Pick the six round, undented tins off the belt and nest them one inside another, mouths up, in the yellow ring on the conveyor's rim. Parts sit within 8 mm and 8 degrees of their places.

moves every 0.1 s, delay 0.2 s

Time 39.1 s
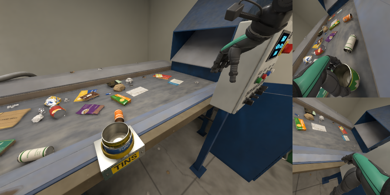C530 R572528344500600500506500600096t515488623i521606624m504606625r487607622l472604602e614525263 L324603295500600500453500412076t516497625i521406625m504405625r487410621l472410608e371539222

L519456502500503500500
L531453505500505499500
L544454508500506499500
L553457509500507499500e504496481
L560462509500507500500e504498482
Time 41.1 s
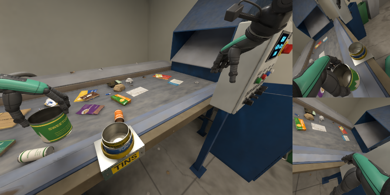C530 R572528345500600500506500600096t515488623i521606624m504606625r487607622l472604602e614525263 L430547310500600500424499435076t515496624i521406625m504405625r487410621l472410608e371535235

L567489508501507499500e520501564
L563493506501507500500e525498558
L552502505500506500500e523501546
L539508504500504499500
L521516502500502499500
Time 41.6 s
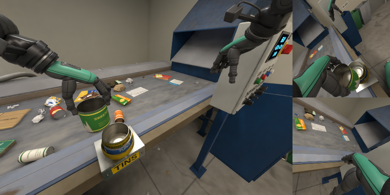C530 R572529345500600500506500600096t515488623i521606624m504606625r487607622l472604602e614526263 L463543314499600500417499444076t515496624i521406625m504405625r487410621l472410608e382537266

L508516501
L500512500
hold
hold
hold
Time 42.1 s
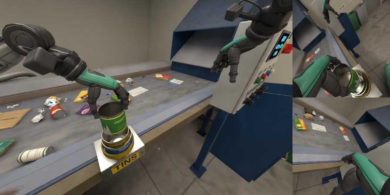C530 R572528345500600500506500600096t515488623i521606624m504606625r487607622l472604602e614525263 L471548315500600500415500447076t515496624i521406625m504405625r487410621l472410608e383538269

L500503499
L499506499
L499509499499500500500
L500510500
L500514500
